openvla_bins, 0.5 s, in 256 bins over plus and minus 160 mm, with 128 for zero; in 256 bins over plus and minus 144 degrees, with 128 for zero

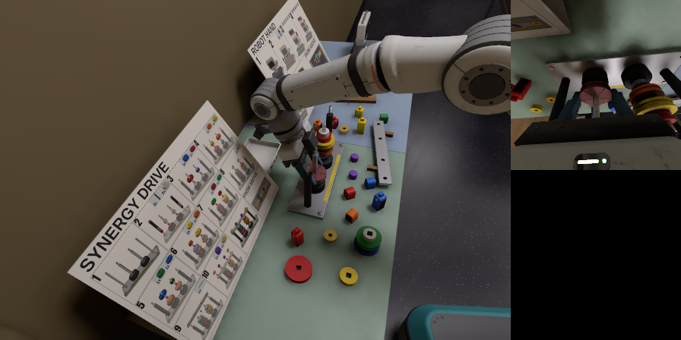R 147 4 751, 51 69 51, 37 -72 59, 56. Camera 638, -12 -67 -73

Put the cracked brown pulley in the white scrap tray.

125 111 109 128 128 128 107
